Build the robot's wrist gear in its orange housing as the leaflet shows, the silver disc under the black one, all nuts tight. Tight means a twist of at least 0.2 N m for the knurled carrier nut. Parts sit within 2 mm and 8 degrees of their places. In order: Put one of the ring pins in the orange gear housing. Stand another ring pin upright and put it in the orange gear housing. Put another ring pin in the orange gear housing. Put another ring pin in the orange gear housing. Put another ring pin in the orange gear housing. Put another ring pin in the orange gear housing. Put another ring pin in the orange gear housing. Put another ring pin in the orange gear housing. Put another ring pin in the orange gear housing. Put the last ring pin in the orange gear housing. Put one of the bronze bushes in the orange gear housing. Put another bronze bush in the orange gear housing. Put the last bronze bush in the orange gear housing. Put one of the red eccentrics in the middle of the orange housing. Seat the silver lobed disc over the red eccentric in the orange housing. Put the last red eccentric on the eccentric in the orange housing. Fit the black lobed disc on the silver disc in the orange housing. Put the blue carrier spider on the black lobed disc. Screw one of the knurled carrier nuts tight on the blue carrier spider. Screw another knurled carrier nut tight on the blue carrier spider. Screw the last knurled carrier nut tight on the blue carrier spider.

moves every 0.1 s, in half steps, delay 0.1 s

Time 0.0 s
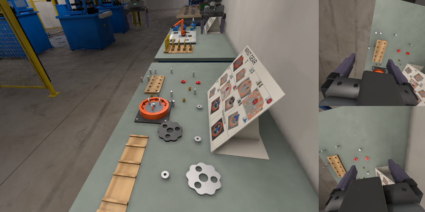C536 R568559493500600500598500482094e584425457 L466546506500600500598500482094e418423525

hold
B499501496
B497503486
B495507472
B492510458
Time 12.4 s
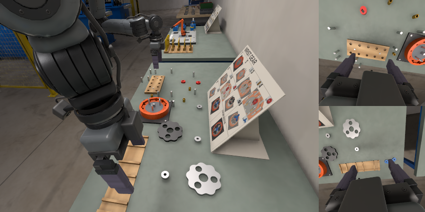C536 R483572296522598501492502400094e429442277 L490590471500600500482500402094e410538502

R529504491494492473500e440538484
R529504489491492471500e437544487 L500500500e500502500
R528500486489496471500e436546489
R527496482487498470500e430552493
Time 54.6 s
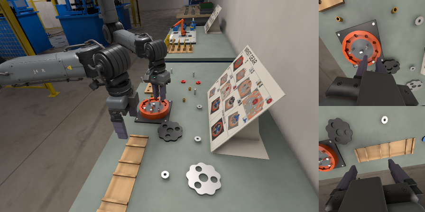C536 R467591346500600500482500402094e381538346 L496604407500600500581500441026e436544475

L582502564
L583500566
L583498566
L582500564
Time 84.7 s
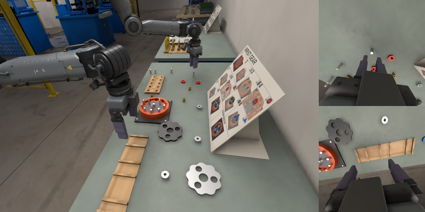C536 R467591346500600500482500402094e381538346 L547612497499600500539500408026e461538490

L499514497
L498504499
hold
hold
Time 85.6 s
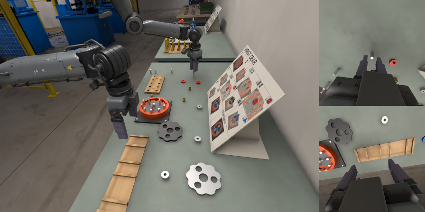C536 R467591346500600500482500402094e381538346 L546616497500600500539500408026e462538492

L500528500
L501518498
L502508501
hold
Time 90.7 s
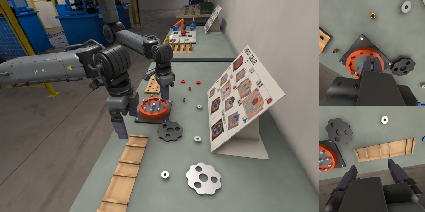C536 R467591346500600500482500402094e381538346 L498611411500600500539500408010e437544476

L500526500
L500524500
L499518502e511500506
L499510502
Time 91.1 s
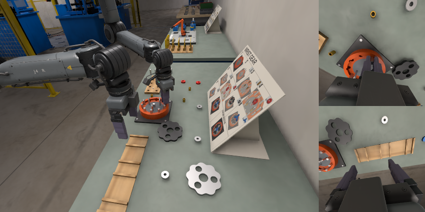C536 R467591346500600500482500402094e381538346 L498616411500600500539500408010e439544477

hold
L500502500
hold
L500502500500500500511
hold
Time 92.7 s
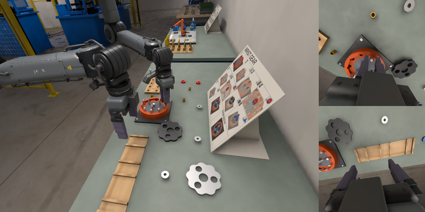C536 R467591346500600500482500402094e381538346 L497613411500600500539500408021e439544477

L504500501500500500505e515500501
L498488506e503500499
L499466515
L494466536
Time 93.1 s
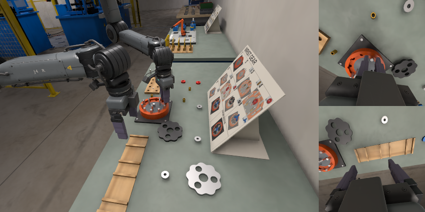C536 R467591346500600500482500402094e381538346 L498609412500600500539499408026e438544477

L491484564
L487496588
L487500601
L485502605
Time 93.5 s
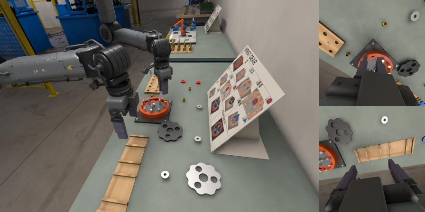C536 R467591346500600500482500402094e381538346 L495607427500600499539499408026e426544483

L485502605
L486500603
L486500603
L485500605
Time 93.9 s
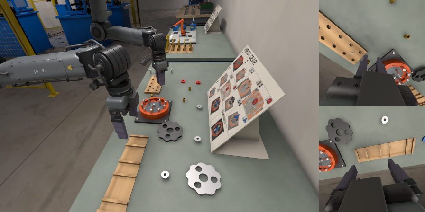C536 R467591346500600500482500402094e381538346 L492607450500600499539499408026e412541486

L485500605
L486500603e473494474
L488500604
L487500606
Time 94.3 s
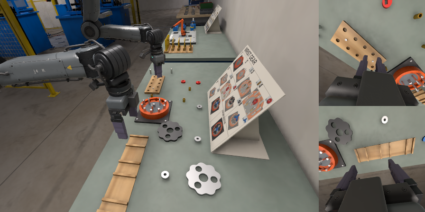C536 R467591346500600500482500402094e381538346 L489607474500600499539499408026e405539480

L485500605
L487500606
L487500606
L489500602502500501500
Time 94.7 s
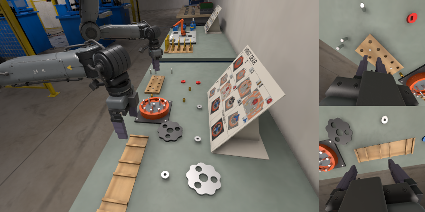C536 R467591346500600500482500402094e381538346 L485607498500600499539499408026e410540469

L489500595
L491508577
L495520551
L499526529e481502561
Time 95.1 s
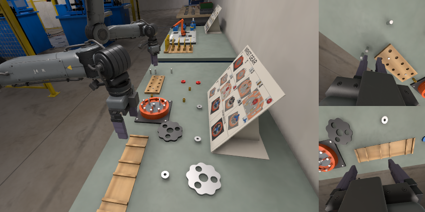C536 R467591346500600500482500402094e381538346 L482609517500600499539499408026e417542472

L501526511e474498559
L501518503e477496537
L501508498e489496515
L501502498
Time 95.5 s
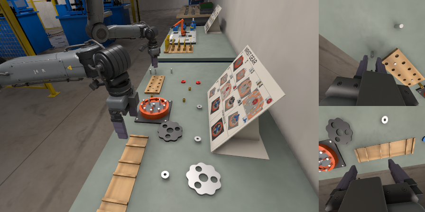C536 R467591346500600500482500402094e381538346 L482613519500600500539500408026e412542480

hold
hold
hold
L502506501
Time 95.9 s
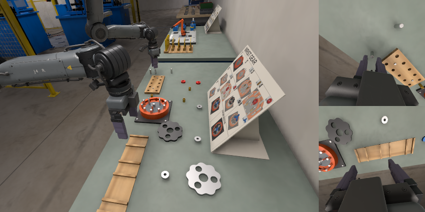C536 R467591346500600500482500402094e381538346 L482614519500600500539500408026e412541480

L502514501
L500526500
L502532501
L500528500
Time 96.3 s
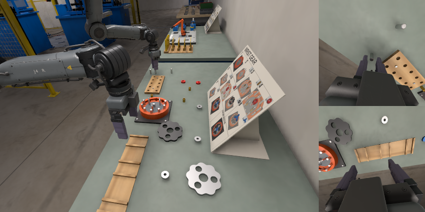C536 R467591346500600500482500402094e381538346 L482619519500600500539500408026e409540487

L500518500
hold
hold
L502500501
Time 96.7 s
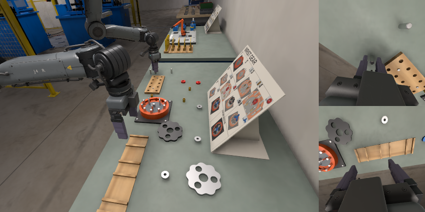C536 R467591346500600500482500402094e381538346 L482621519500600500539500408026e408540489

L500500500500500500473
L500500500
hold
hold
hold
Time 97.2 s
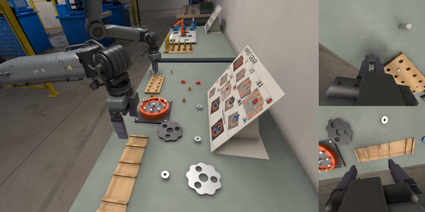C536 R467591346500600500482500402094e381538346 L482621519500600500539500408011e408540489

hold
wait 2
L502488488
L503474473
L503456448
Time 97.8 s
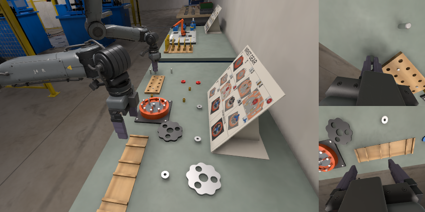C536 R467591346500600500482500402094e381538346 L483619517500600500539500408010e408540486

L501444429
L502452414
L502468408
L502486408
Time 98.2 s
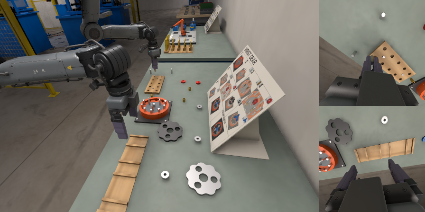C536 R467591345500600500482500402094e381538346 L483609500500600500539500408010e405539473

L503496406
L504500406
L503500404
L501500403
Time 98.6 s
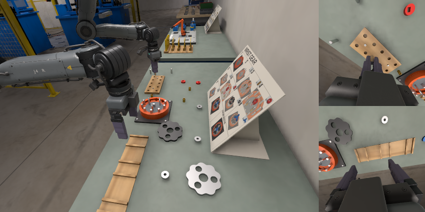C536 R467591346500600500482500402094e381538346 L484608477500600501539501408010e400537483

L503500406
L503502406
L503502404
L503500406
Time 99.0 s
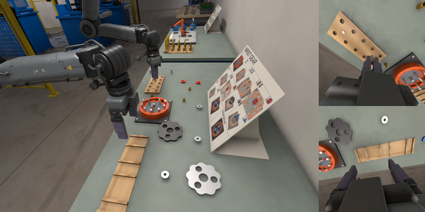C536 R467591346500600500482500402094e381538346 L485608456500600500539501408010e406539492

L504498406
L503500406
L503500406
L503498417
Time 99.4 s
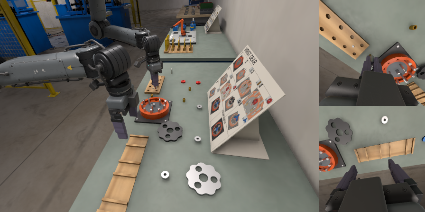C536 R467591346500600500482500402094e381538346 L485608437500600500539500408010e418542491

L504498427
L500500449
L501502473
L499508489
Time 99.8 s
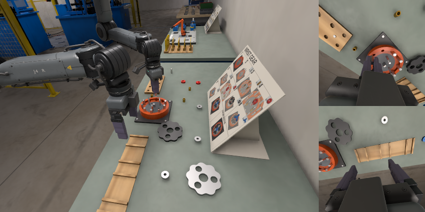C536 R467591346500600500482500402094e381538346 L486608423500600500539500408010e425543487

L501512498
L500508500
hold
hold
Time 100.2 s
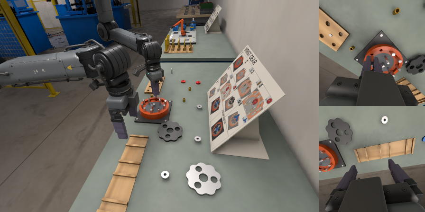C536 R467591346500600500482500402094e381538346 L486610423500600500539500408010e426543488

hold
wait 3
L499506502
L501514503
L501522503
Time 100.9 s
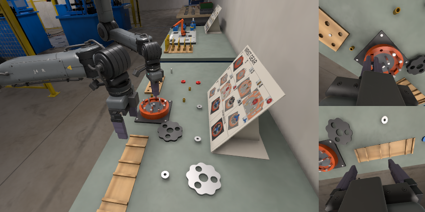C536 R467591346500600500482500402094e381538346 L486611423500600500539500408010e426543488

L500524500
L500524500e517500506
L500518500e516500503
Le506500500
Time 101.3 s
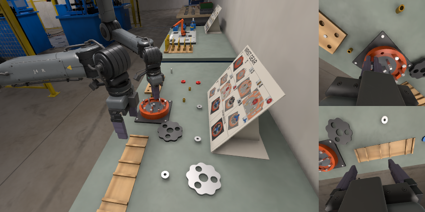C536 R467591346500600500482500402094e381538346 L486616423500600500539500408010e429543489

L500502500
hold
hold
L500502500500500500511
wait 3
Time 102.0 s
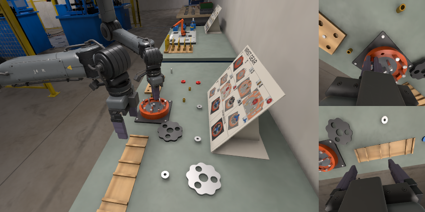C536 R467591346500600500482500402094e381538346 L486616423500600500539500408010e430543489

hold
hold
hold
hold
L500484500
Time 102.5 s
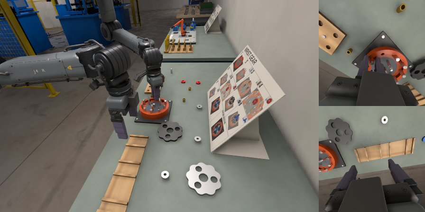C536 R467591346500600500482500402094e381538346 L486617423500600500539500408021e430543489

L499468502500500500505
L502460507
L506458521
L512472546
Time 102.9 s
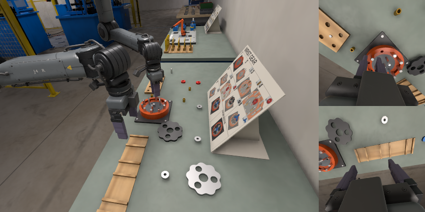C536 R467591346500600500482500402094e381538346 L487608425500600500539500408026e424543487

L518490572
L524498591
L528500598
L529502601
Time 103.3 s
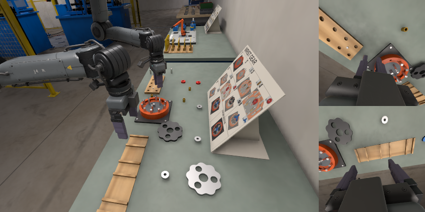C536 R467591346500600500482500402094e381538346 L492607447500600500539500408026e416542487

L529500601
L529500601
L529500601
L529500601
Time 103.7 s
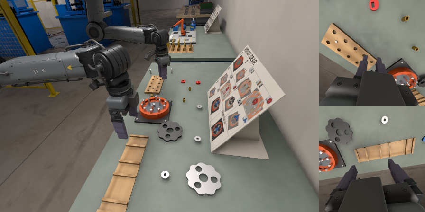C536 R467591346500600500482500402094e381538346 L498607467500600499539500408026e413542481

L529500601
L529500601e541508480
L529500601
L530500603
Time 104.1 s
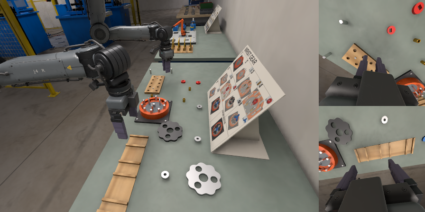C536 R467591346500600500482500402094e381538346 L504607489500600499539499408026e421543475

L527500600
L527498596
L525500589
L518512565
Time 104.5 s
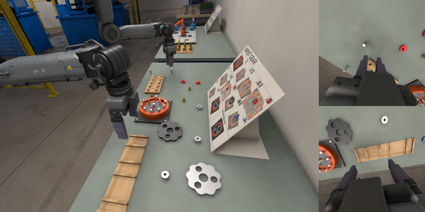C536 R467591346500600500482500402094e381538346 L509607511500600499539499408026e432544478

L510524539
L505528516
L502526505
L500516500
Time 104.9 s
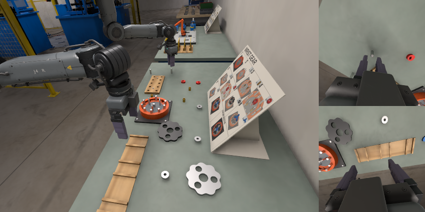C536 R467591346500600500482500402094e381538346 L511613516500600500539500408026e433544486

hold
hold
hold
hold
L501506498
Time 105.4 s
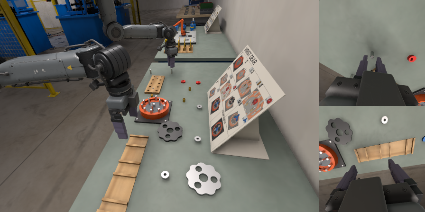C536 R467591346500600500482500402094e381538346 L511614516500600500539500408026e432544487

L501514498
L500524500
L502532501
L502528501
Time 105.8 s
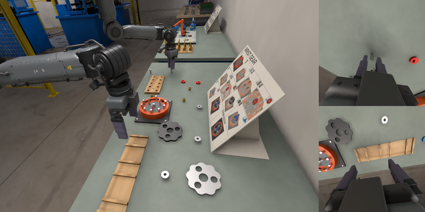C536 R467591346500600500482500402094e381538346 L511620516499600500539500408026e432543491

L500518500501502498500
hold
L500502500500500500500
hold
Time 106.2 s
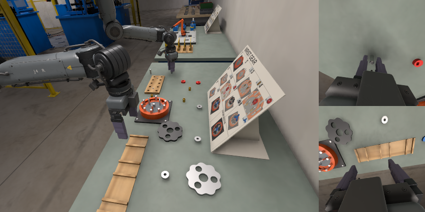C536 R467591346500600500482500402094e381538346 L511621516500600500538500408026e431543493

L500500500500500500473
hold
L500500500
hold
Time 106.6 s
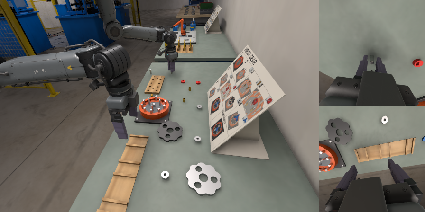C536 R467591346500600500482500402094e381538346 L511621516500600500539500408026e431543493

hold
hold
hold
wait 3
L498488489
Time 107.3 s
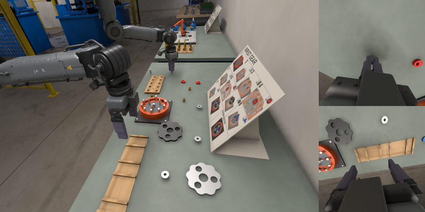C536 R467591346500600500482500402094e381538346 L511621516500600500538500408010e431543493

L495472471
L491454446
L487442428
L483452414
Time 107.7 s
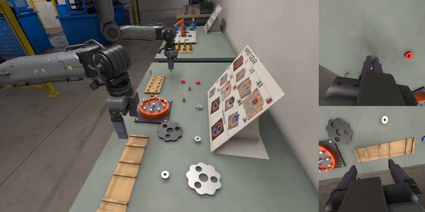C536 R467591346500600500482500402094e381538346 L509612505500600500538500408010e427544482

L483470408
L482486405
L484496406
L482500405
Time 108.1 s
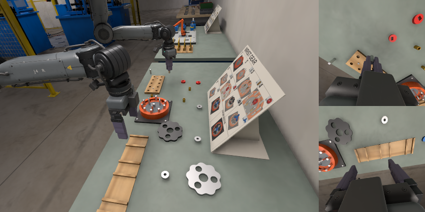C536 R467591346500600500482500402094e381538346 L505607484500600501539501408010e420543478

L484500406
L482500405
L484500406
L482500403
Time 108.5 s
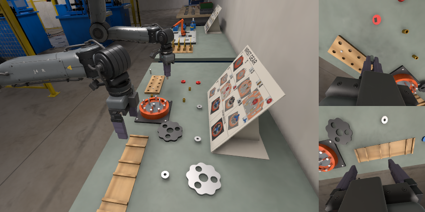C536 R467591346500600500482500402094e381538346 L501607460500600501539501408010e417542483

L484500406
L484500406
L484500406
L482500405
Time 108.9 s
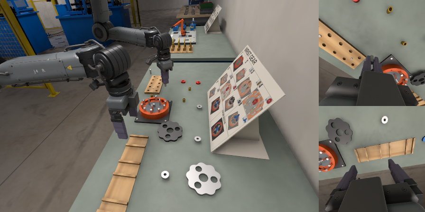C536 R467591346500600500482500402094e381538346 L498607442500600501539501408010e422543486

L483500408
L485500415
L487498426
L490498448
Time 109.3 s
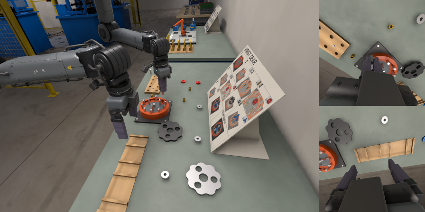C536 R467591346500600500482500402094e381538346 L495607423500600501539501408010e429544483

L493502470
L498508487
L499512496
L500508500
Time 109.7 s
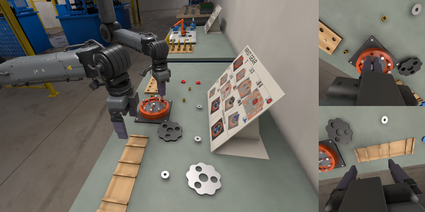C536 R467591346500600500482500402094e381538346 L494609419500600500539500408010e431544482

hold
hold
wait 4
L501508503500498500500
L501514503
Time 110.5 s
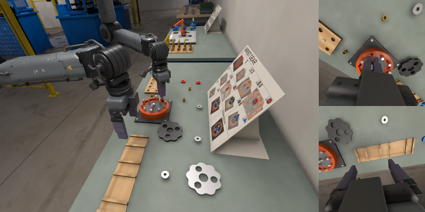C536 R467591346500600500482500402094e381538346 L494609419500600500539500408010e432544482

L499522502
L500526500
L500524500
L499518502
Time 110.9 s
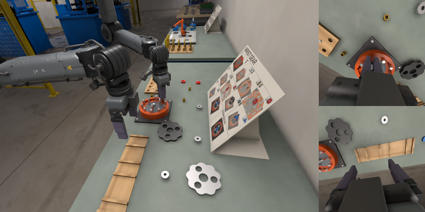C536 R467591346500600500482500402094e381538346 L494614419500600500539500408010e433544483

L499510502
hold
hold
L500502500500500500511
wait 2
